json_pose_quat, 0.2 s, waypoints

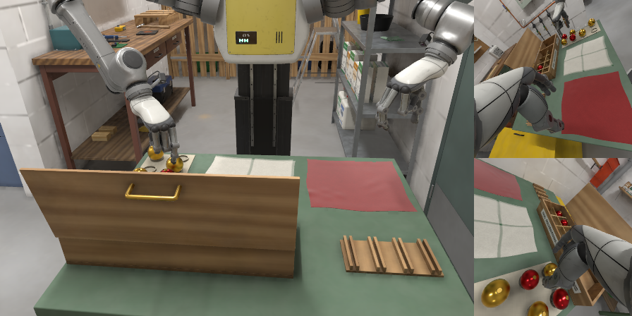R 538 -217 116, 1 1 -100, 70 71 1, 39, tips 12 13 134, 16 89 135, 7 47 81, -11 43 72. L 503 346 202, 0 0 -100, -46 89 -1, 68, tips 12 -9 134, 26 -93 136, 7 -93 135, -11 -44 71. Base. Camera 1345 72 539, -88 -12 -47, -11 99 -3
{"right": {"position": [0.538, -0.217, 0.116], "rotation": [0.004, 0.380, 0.925, 0.007], "gripper": 0.039, "thumb": [0.012, 0.013, 0.134], "index": [0.016, 0.089, 0.135], "middle": [0.007, 0.047, 0.081], "ring": [-0.011, 0.043, 0.072]}, "left": {"position": [0.503, 0.346, 0.202], "rotation": [0.001, -0.237, 0.971, -0.003], "gripper": 0.068, "thumb": [0.012, -0.009, 0.134], "index": [0.026, -0.093, 0.136], "middle": [0.007, -0.093, 0.135], "ring": [-0.011, -0.044, 0.071]}, "base": [0.000, 0.000, 0.000]}

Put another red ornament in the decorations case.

{"right": {"position": [0.518, -0.228, 0.089], "rotation": [-0.001, 0.377, 0.926, 0.000], "gripper": 0.040, "thumb": [0.013, 0.012, 0.134], "middle": [0.007, 0.047, 0.080]}, "left": {"position": [0.503, 0.346, 0.201], "rotation": [0.001, -0.237, 0.971, -0.002]}}
